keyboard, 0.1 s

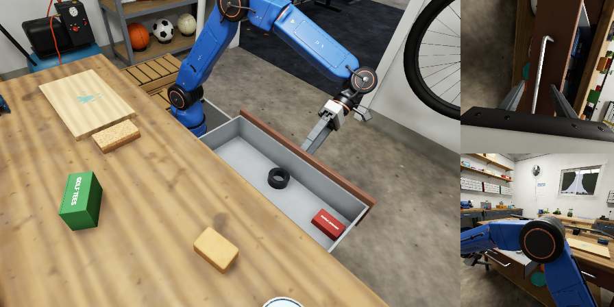R 279 617 600, -56 64 -52, -48 -76 -43, 66. Camera 691, 3 73 68, 100 -4 0

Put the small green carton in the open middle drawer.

> d4 r14 w6 e1 l1 z16
